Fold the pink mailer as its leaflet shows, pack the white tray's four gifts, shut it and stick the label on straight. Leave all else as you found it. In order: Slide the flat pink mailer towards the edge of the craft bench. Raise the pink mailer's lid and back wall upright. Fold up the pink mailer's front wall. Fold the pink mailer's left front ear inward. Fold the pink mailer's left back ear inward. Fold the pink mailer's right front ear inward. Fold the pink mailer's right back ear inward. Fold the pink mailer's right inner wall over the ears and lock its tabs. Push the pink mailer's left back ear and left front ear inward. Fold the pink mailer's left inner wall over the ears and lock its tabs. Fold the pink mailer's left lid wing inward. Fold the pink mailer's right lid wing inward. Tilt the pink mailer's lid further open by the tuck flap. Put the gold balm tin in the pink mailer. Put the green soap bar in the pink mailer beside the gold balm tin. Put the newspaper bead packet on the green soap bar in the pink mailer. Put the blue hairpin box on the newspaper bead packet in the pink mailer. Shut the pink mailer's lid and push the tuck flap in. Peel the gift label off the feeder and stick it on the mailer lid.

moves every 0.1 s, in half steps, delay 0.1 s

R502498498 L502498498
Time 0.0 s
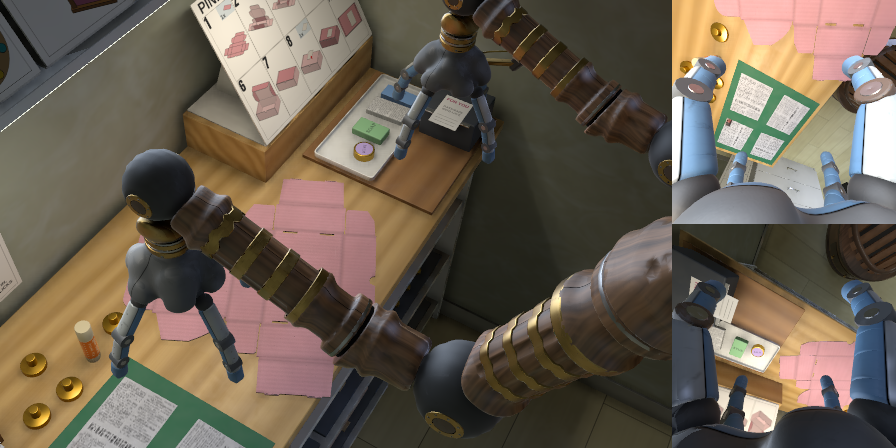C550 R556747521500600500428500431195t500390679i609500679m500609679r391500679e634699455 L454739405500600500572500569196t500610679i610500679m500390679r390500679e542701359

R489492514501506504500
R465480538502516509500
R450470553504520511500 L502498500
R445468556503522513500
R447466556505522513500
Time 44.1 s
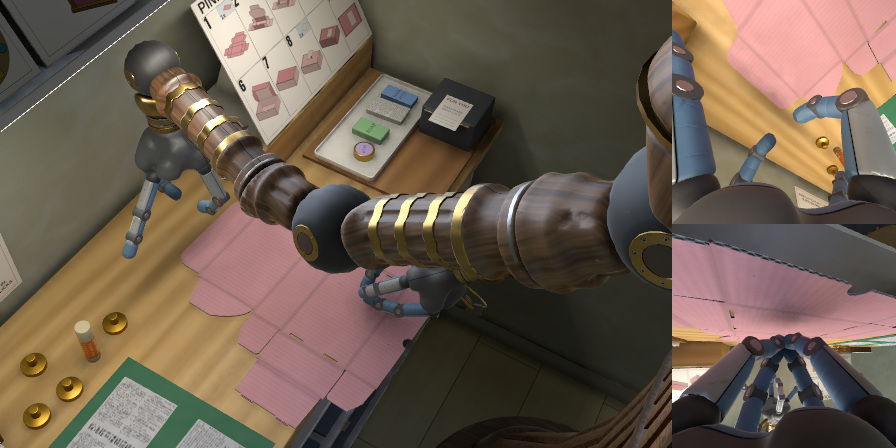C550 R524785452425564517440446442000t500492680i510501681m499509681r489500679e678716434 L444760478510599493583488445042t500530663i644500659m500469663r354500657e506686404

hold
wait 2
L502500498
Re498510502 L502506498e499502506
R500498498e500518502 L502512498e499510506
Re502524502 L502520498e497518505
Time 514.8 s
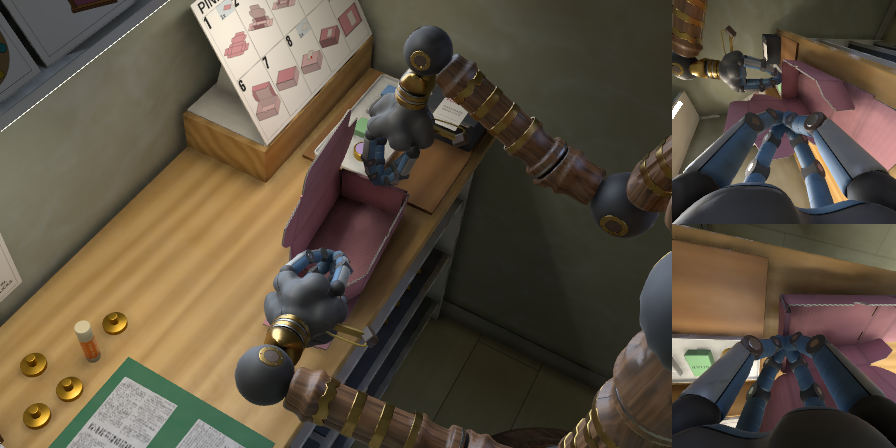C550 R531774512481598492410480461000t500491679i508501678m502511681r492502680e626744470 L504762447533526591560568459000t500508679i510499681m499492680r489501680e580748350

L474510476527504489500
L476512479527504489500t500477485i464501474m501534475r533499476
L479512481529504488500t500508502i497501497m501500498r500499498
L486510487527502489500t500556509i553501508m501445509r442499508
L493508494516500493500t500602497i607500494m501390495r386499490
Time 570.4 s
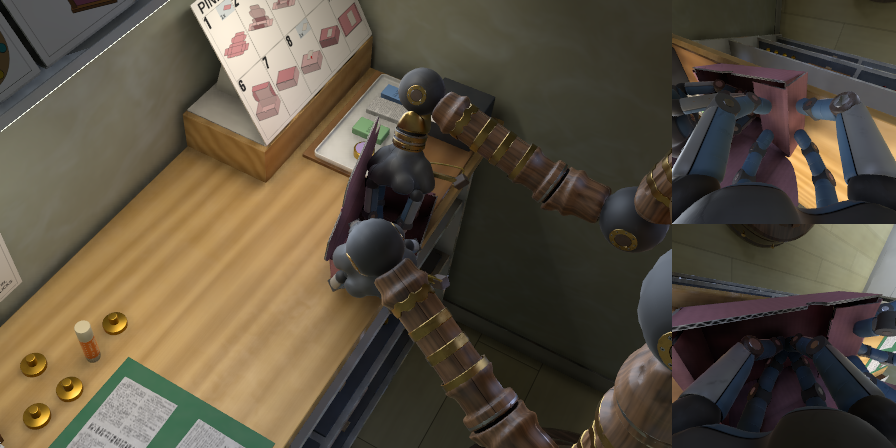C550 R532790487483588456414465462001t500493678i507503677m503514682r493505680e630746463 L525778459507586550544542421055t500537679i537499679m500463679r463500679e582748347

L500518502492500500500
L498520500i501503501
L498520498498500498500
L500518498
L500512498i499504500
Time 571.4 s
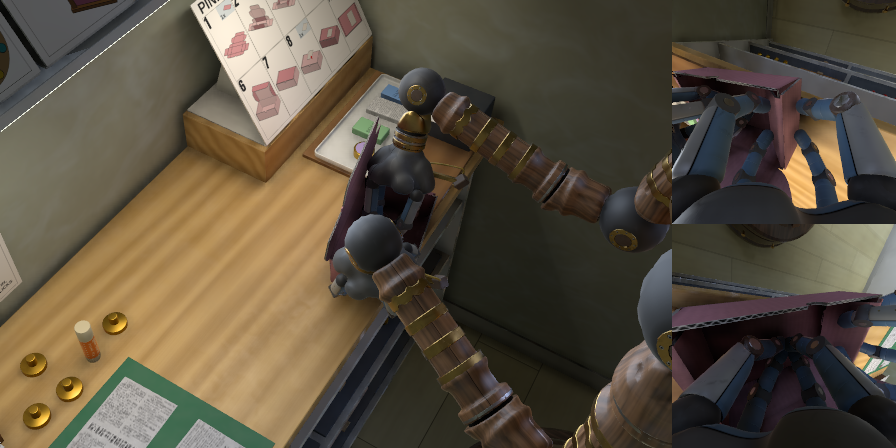C550 R532790487483588456414465462001t500493678i507503677m503514682r493505680e630746463 L525784459508589545545537419055t500537679i538500679m500463679r463500679e581748349

R499512496
R498498491
R499488485493502503500
R502482480487504503500 Li497502500
R505480477483504505500
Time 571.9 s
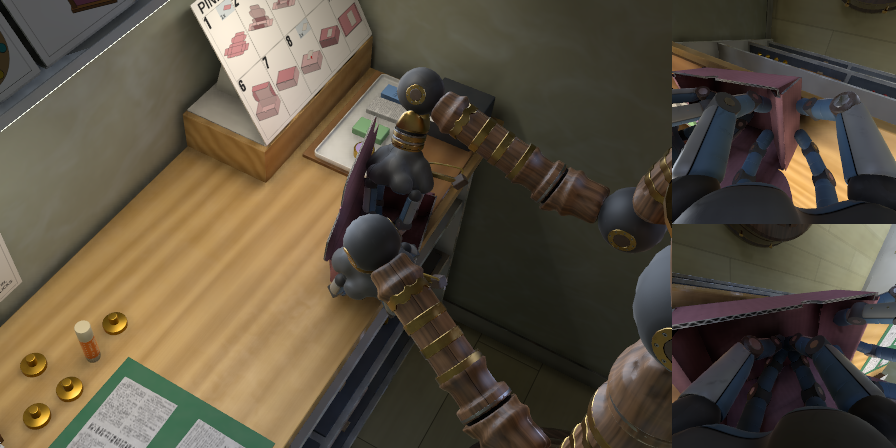C550 R531789486482587454414464464002t500491680i507501677m503513682r493504680e630746463 L525784459508589545545537419055t500537679i538502679m500463679r463500679e581748349

R501482474478504506500 Li497501499
R500488473476506505500 Li497501499
R498492473478506506500 Li497500499
R494494470478506506500
R493496468479506504500
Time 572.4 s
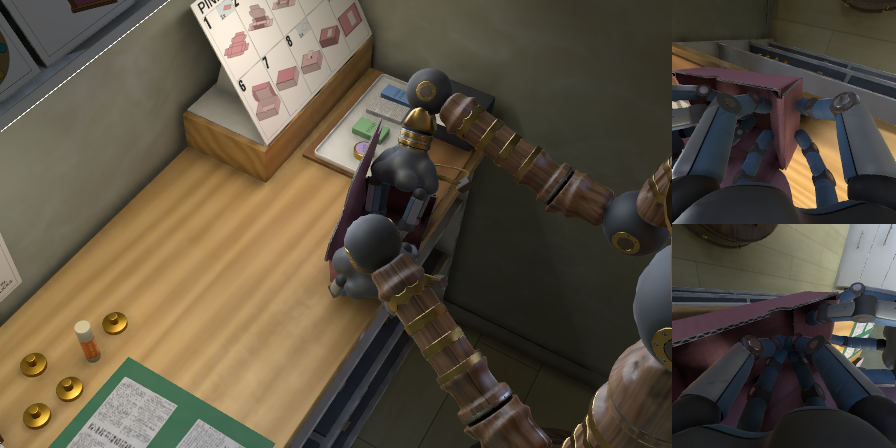C550 R531784478476576440414454476002t500491680i507501677m503513682r493504680e632746461 L525784459508589545545537419055t500537679i537501679m500463679r463500679e581748348

R496500472487504503500 L500500498505500497500r501500499
R498504479 L499500496509500494500
R499504487 L499498494515502495500t500499501i497500499
R499504494 L499498494520502494500r501499500
R499504496 L497496493520502492500
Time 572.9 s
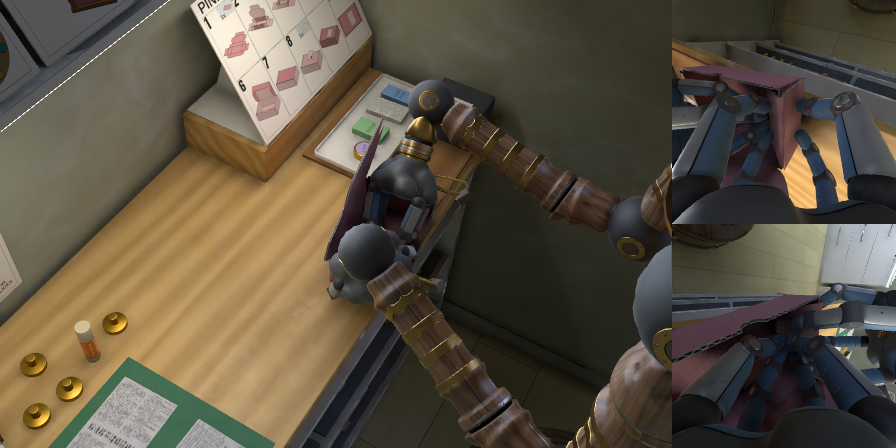C550 R529784472472569434415450484002t500491680i507501677m503513682r493504680e633747459 L525784459511586550546541421055t500537679i537500679m500463679r463501679e583748347

R499506496 L497494493520502492500
R497506495 L499494494522500492500t500499499i499501499r502499500
R499506494 L498496491527500489500i502500500
R499504494 L498496491529502490500
R499504494 L498494491527502489500r503498499
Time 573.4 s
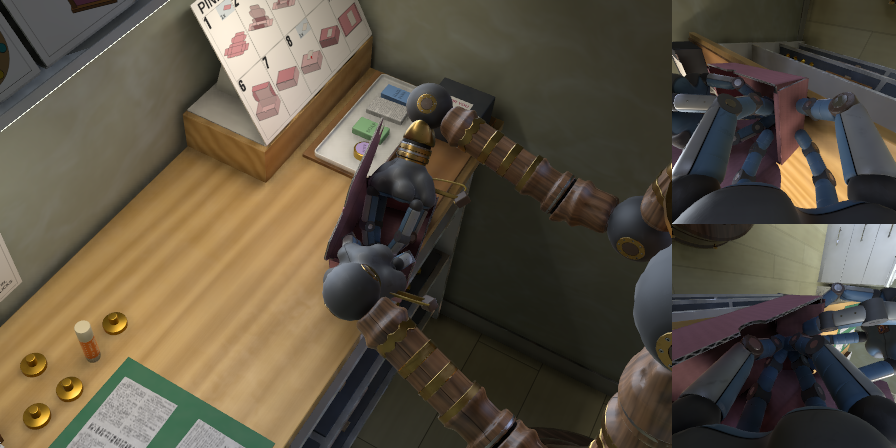C550 R529786471472569434415450484002t500491680i507501677m503513682r493504680e633747459 L524782458518572567549552430055t500537679i535501678m500463679r462501679e587748342

R499504494 L498494491527502489500
R501506494 L498498491527500489500
R501506494 L497498493527500489500
R501506494 L497498493525500489500r502498499
R499504494 L495496493522500490500
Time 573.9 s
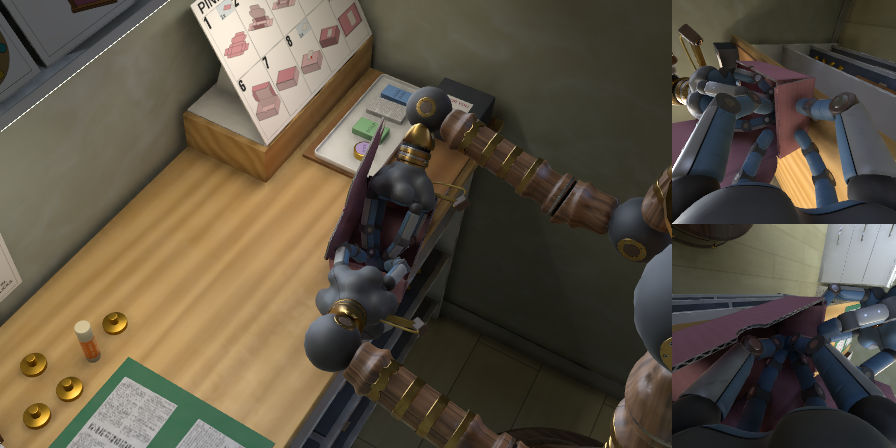C550 R529787470472569434415450484002t500491680i507501677m503513682r493504680e633747458 L523781456525551582554563444054t500537679i536500678m500463679r463500679e591748339

R499504494 L497498495520500492500
R499504494 L497500495518500492500r499500500
R499504494 L499500496516500493500r499501501
R498504489 L498500498511500496500
R495502483 L500500498507500497500
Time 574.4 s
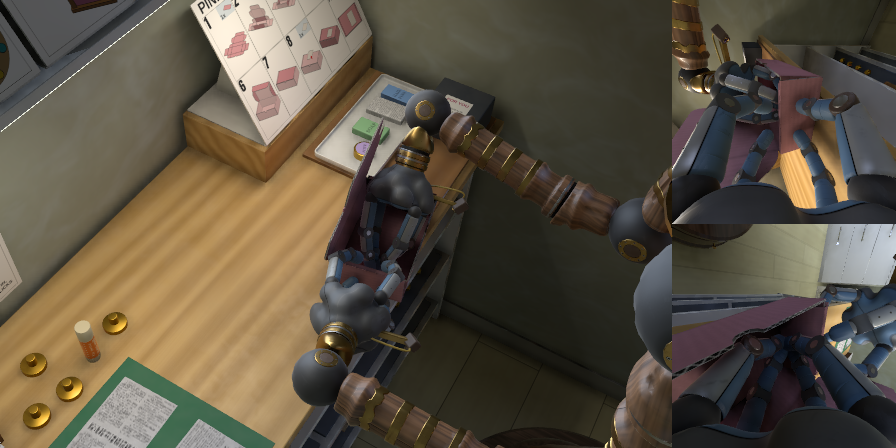C550 R528788469472569434415450484002t500491680i507501677m503513682r493504680e633747458 L522780455529533590560567456055t500537679i536500678m500463679r464499678e591748339

R497500485 L502500500504500499500r499500500
hold
L503498503
hold
hold
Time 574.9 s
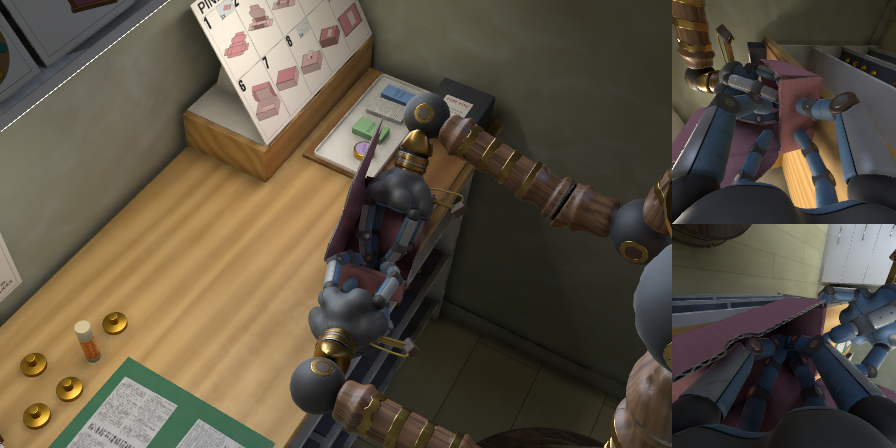C550 R528788468472569434415450484002t500491680i507501677m503512681r493503680e634747457 L522780454529530591560568458054t500537679i536500678m500463679r464500678e591748339

R500500490 Lr499500501
R501500488 L503500505
R499500487
R499500485 L505500507
R499500485 Lr498499501
R497502485 L504500509
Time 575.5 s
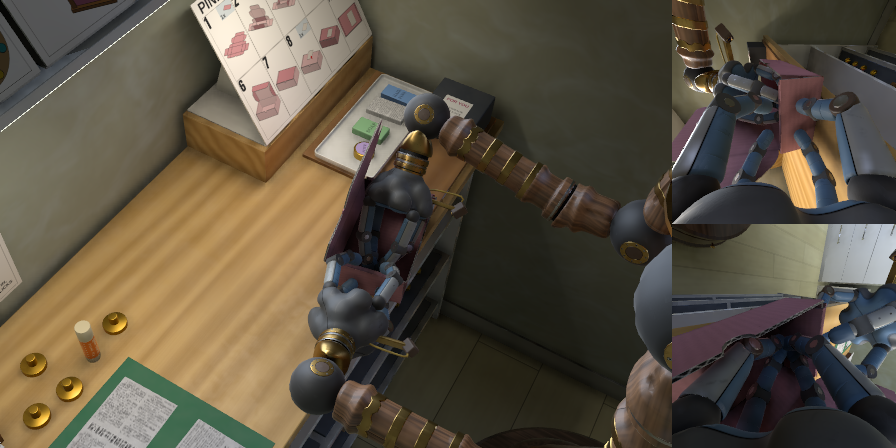C550 R527788467472570434415450484002t500490680i507500677m502512681r493503680e634747457 L522780454529530591560568458055t500537679i536500678m500463679r464500678e591748339

R497502483
L506500509r498499502
R499502484
R499502484 Lr497499502
R499502484
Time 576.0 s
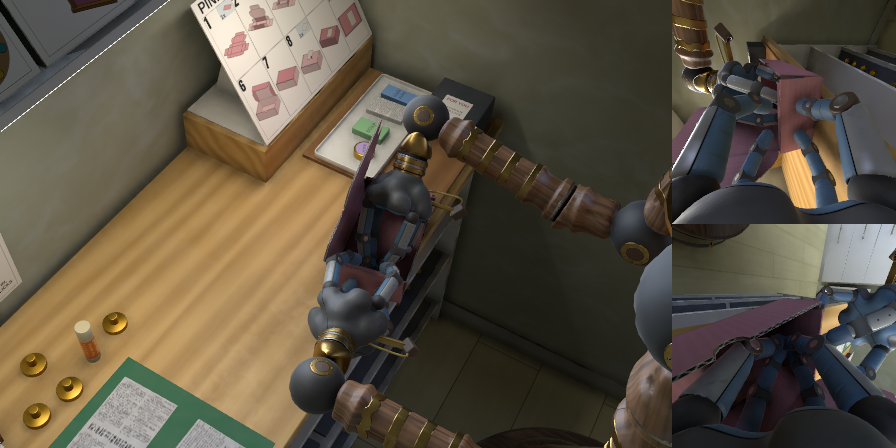C550 R527788466472570434415450484002t500490680i507500677m502512681r493502680e634747457 L522780454529530591561568458054t500537679i536500678m500463679r464500678e591748339

R499502484 L508500510
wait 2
L506498509
R499500487 Lt500501500
Lr496500501
L508500510
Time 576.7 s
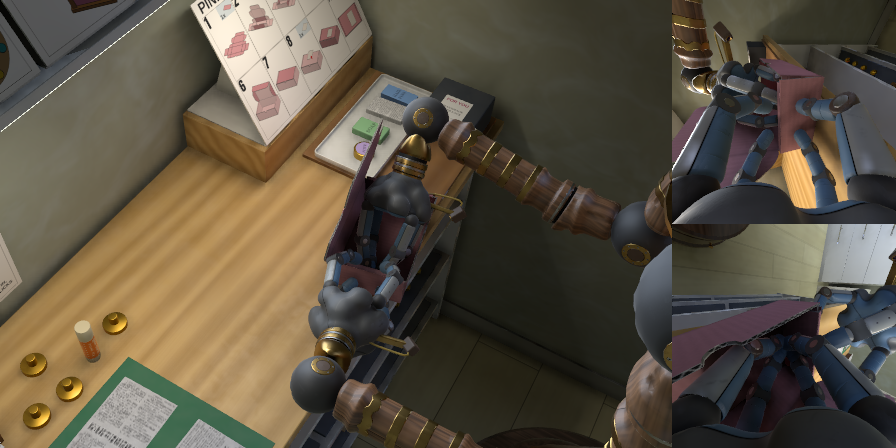C550 R527788465472570434415450484002t500490680i507500677m502512681r493502680e634747456 L522780455529531591560568458054t500537679i536500678m500463679r464500679e591748339

R499500485 L508500510r496499502
Lm500501500r499499501
R497500485 Lt500497499i495500498m500506498r505500499
L508500512t500494498i491500497m500510496r509500497
R499500485 Li491500497m500510496r510500496
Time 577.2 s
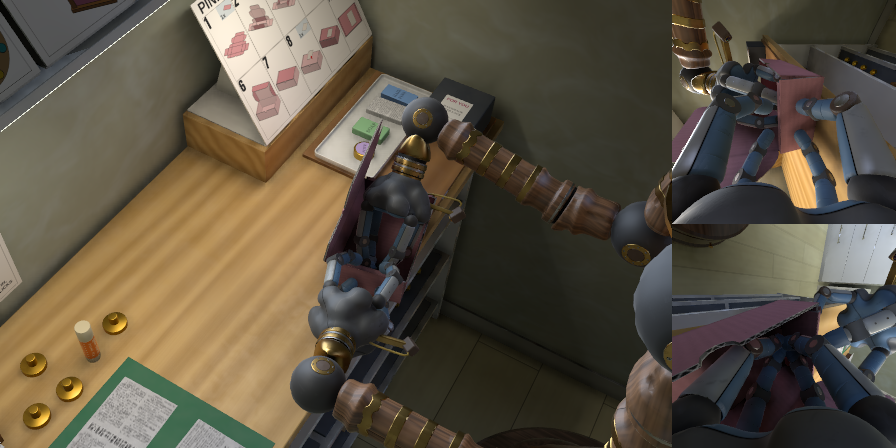C550 R526788465472570434415450484002t500490680i507500677m502511681r493502680e634747456 L522780455529531591560568458051t500536678i534500677m500466678r464500678e591748339

Rm498462472 Lm500506498r510500497
Lr507500498
Lt500498500i501500501m500498501r503500500
R499504485 Lt500499501i503500502m500496502r501500501
Lt500501501i505500502m500494502r498499502
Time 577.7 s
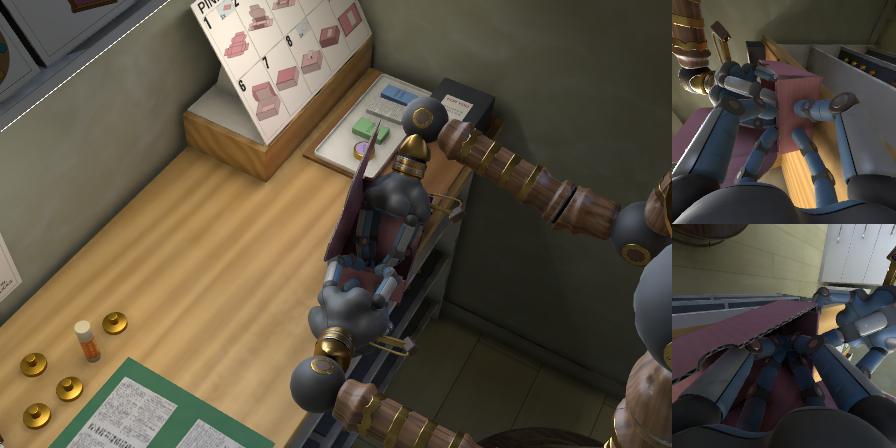C550 R526787465472570434415450484002t500490680i507500677m502511681r493502680e634747456 L522780455529531591561567458041t500534677i528500676m500473675r469501676e591748339

R499502484 Li505500502m500495502r497499502
Li504500501m500496502
R498502481 Lt500501501i503500501m500497501r496499502
L507498514
R498502481 L509498514500502500500t500501501i502500500m500498500
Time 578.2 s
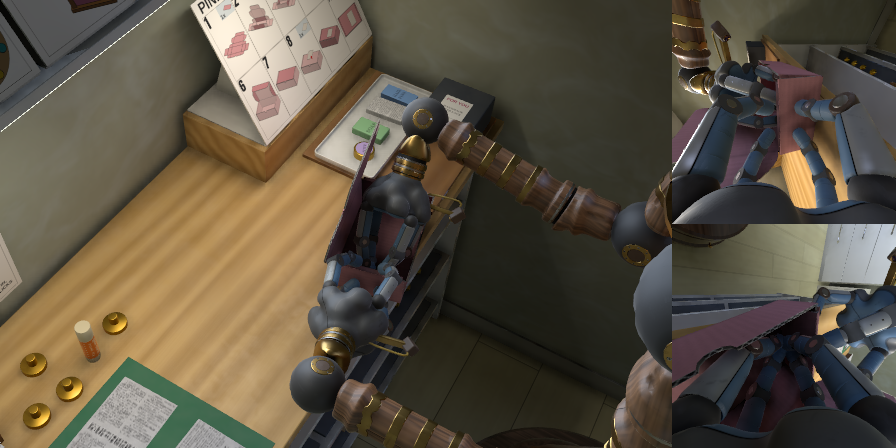C550 R526788464472570434415450484002t500489680i507499677m501511681r493501680e634747456 L521780455529531591560568458049t500535678i534500678m500466678r469502676e591748339

R498502481 L509498516498502500500r496498503
L511500517496500501500
L512500519493500503500
R500504482 L512500519491502504500t500499500i498500500m500502500r498498502
L512502519489502504500
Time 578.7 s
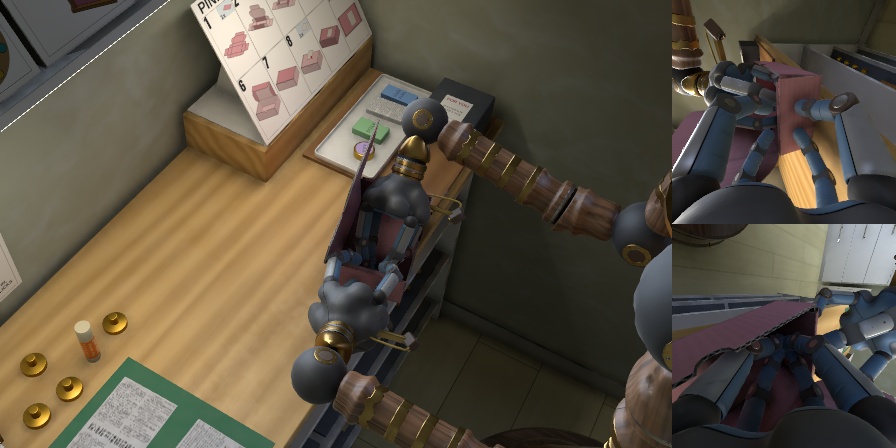C550 R526788464472570434415450484001t500489681i507499677m501510680r492501680e634747456 L521780455528538588559566453050t500535678i535500678m500465678r469502676e591748339

R500506482 L512506519
L511508517498502500500r497498503
R498508481 L513510517500502500500t500501501i501500500m500499500
L513510515t500502501r494499504
R500508482 L513510515i502500500m500498500
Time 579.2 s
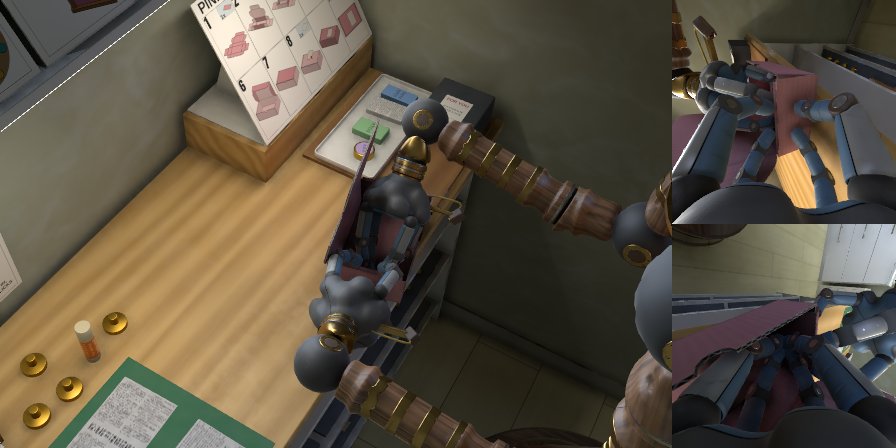C550 R526788464471570434415450484001t500489681i507499677m501510680r492501680e634747456 L521781455527544586558564449047t500533677i534500678m500466678r472500674e590748340

L513512515i500500501m500500501r494500504
Li500500501
Lr493501505
R500508482
hold
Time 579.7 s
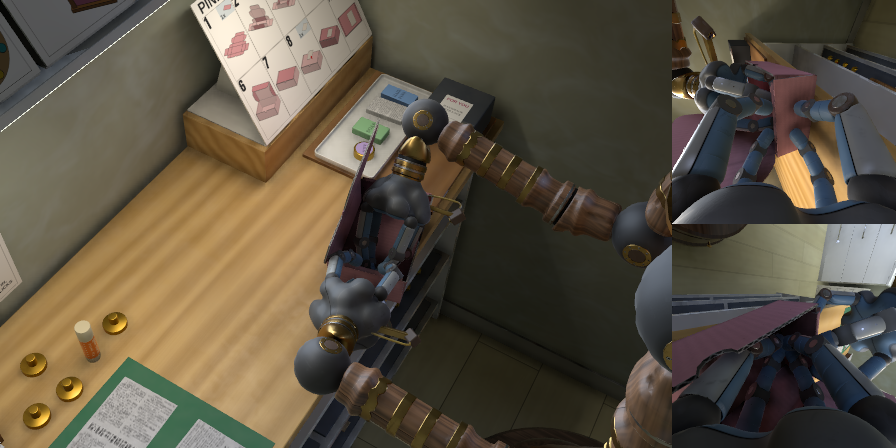C550 R526788464471569434415450484001t500489681i507499677m501510680r492501680e634747456 L521782455527543586558564450049t500533677i534500678m501465679r473499673e591748340

Lm499500499
L513510515503502497500
L512512513507502497500i500501500
R499506484 L512514513507502497500
L512516513507502497500i500501500m499501500
L512518513507502497500
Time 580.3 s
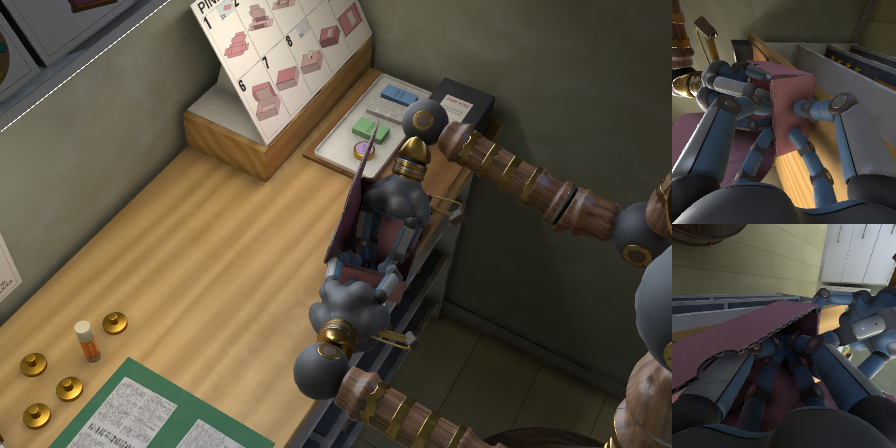C550 R526788464471569434415450484001t500489681i507499677m501510680r492501680e634747456 L521782455527540588559565452050t500533677i536498679m501464679r474498673e591748340

L512518511505502497500
L512518513
R501508484
hold
hold
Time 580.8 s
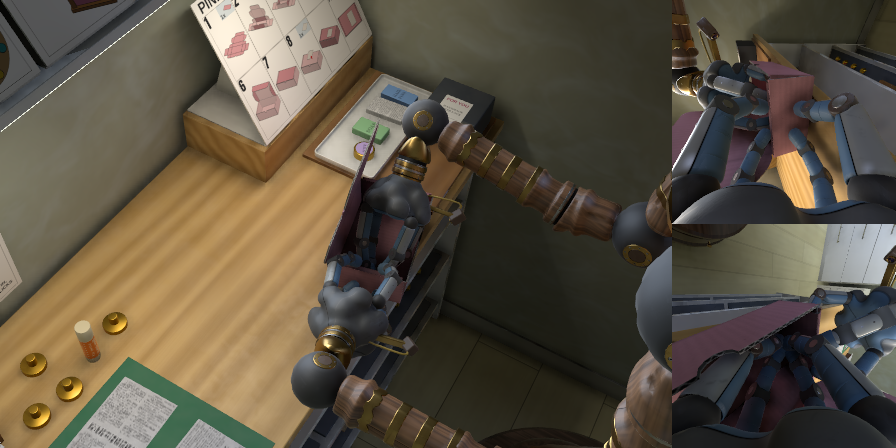C550 R526788464471569434415450484001t500489680i507499677m501510681r492501680e634747456 L521783455528536589559566454051t500532677i538496679m504462680r474498673e590748340

hold
R499504485 L512510513
L512506513i496504499
R501502486 L512502513
L512498513
R501500488 L512496513
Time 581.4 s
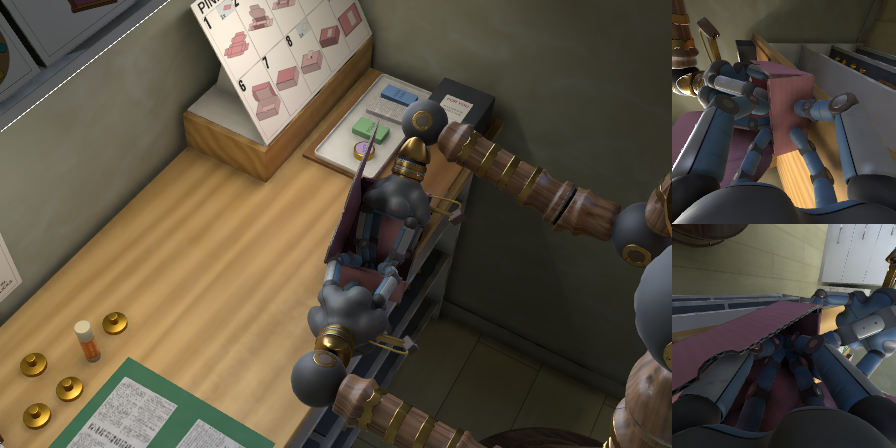C550 R526788464472570434415450484001t500489680i507499677m501510680r492501680e634747456 L521783455528537589559566454052t500534677i538497679m503463679r473500674e590748340

L512494513
R497500487 L508496512502502498500
R491498484498502500500 L500498508502504498500
R483500482498504500500 L492498507502506498500
R477500481500504502500 L487500505502508498500
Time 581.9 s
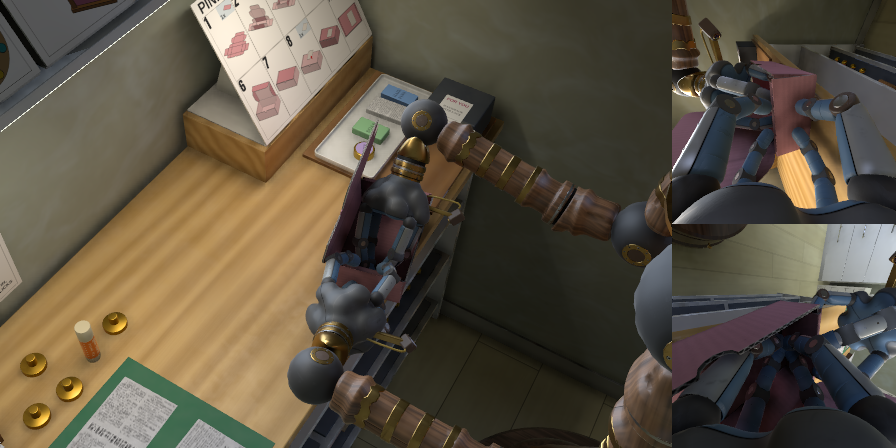C550 R525788464471570434414451485001t500489681i507499677m501510680r492501680e634747456 L520782455529537588558566453052t500536678i536499679m501464679r471502675e590748340

R476500481500506502500 L483500505502510498500
R472500480500508500500 L479500504502510498500i499501500
R470502479500510500500 L476502505502510498500
R468502479498510502500 L474502505500510498500
R468502479498508502500 L475500503500512498500
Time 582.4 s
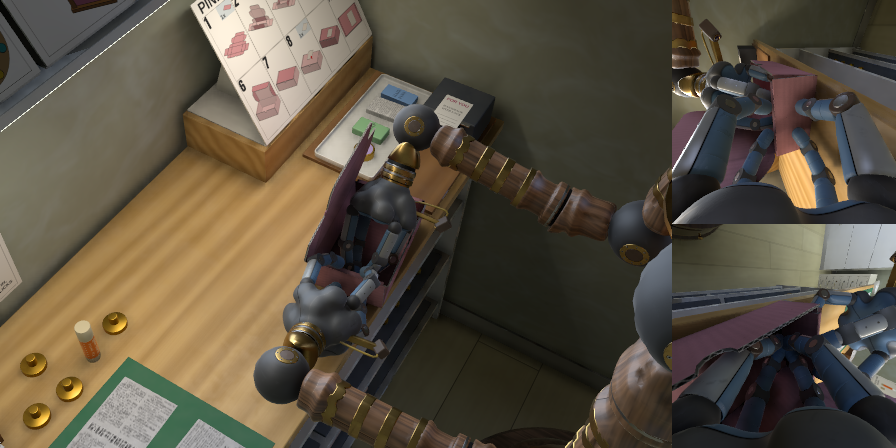C550 R518788462466570437413451492001t500489681i507499677m501510680r492501680e633747457 L512782453537537585554566448052t500536678i536499679m500464679r471502675e580748345

R465502480500508502500 L475500503502512498500
R467502481500510502500 L477500503502510498500
R470500479500510502500 L479500504500510498500
R472500480500508502500 L481502504500510498500i501501500m500500499r494498503
R475500482500506502500 L484502507500508498500i500501500m500501500r495498503
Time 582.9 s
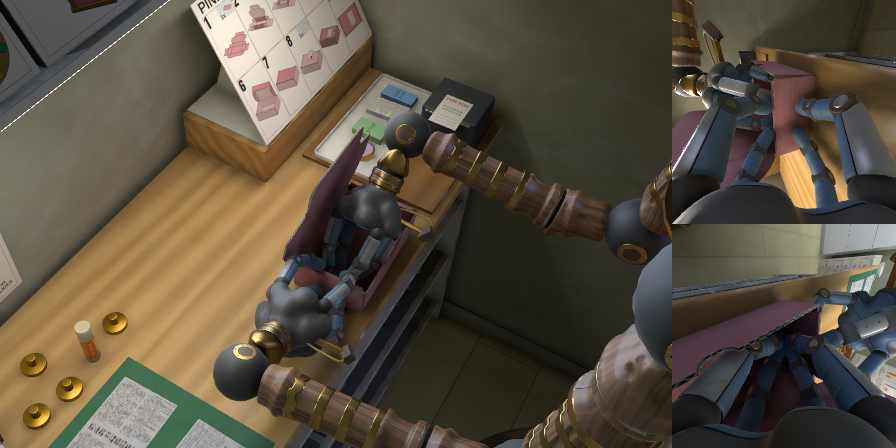C550 R510788460460570440413451500001t500489681i507499677m501510680r492501680e631747457 L503782452545537582549566443052t500536678i535499679m500464679r470502676e568747351

R481500484500504502500 L492500509500506500500
R487500485 L498500508500504500500
R493500486498502500500 L505500507
hold
hold
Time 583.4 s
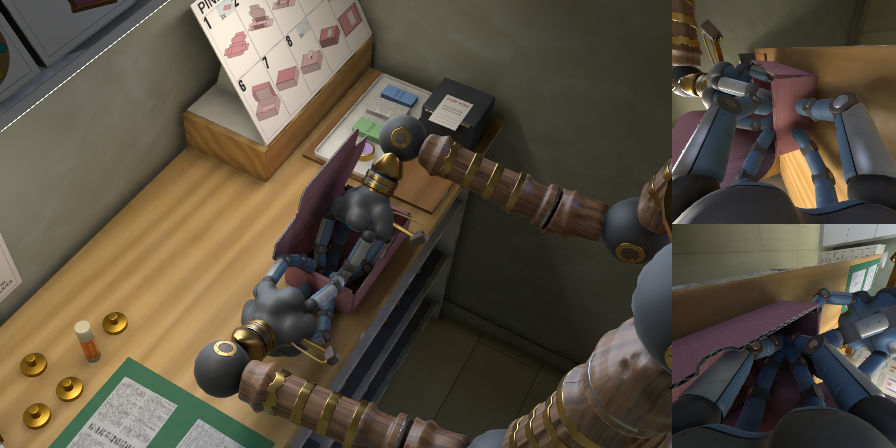C550 R507788459458570442413451504001t500489681i507499677m501510680r492501680e630747457 L500782451547537580547566441052t500536678i536500679m500465679r470502676e562746354

R500500492500498502500 L509502506
R503500495 L507502504t500503501i502500500m500498500r492498503
R503498497 L506500501t500507501i507500500m500492500r487498503
R504498501 L504500499t500510501i511500500m500489500r484498503
R505498505502500500500 L502498498t500509500r486498502
R506496511506500499500 L501494496r489499502
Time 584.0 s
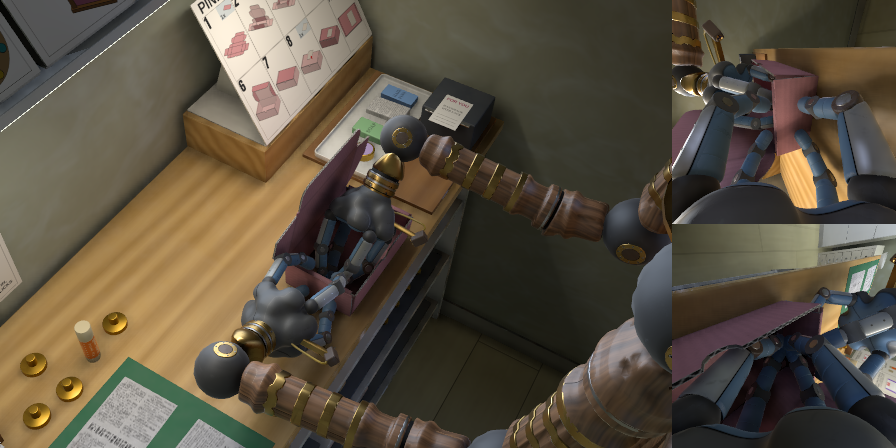C550 R507789459458569441413450503002t500490680i507500678m502511681r493501680e631747457 L500782451548537580547566442064t500542679i541500679m500459679r461501678e562746354

R507494516511500496500 L498490491r496500501
R508494518515500495500 L498490491r499500500
R508496518517502495500 L498492491r501500500
R508496518517502495500 L499492494
R507496514517500495500 L499492494r501500500
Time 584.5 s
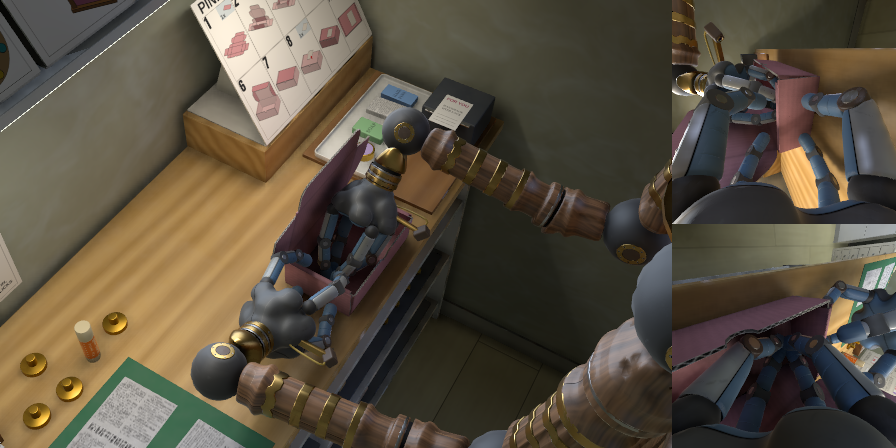C550 R509788464460577450412453498002t500490680i507500678m502511681r493501680e631747457 L499780449548536580547566442074t500547679i547500679m500454679r452500679e562746353

R506496511515500495500 L499494496
R505498507511502496500
R502498502
hold
hold
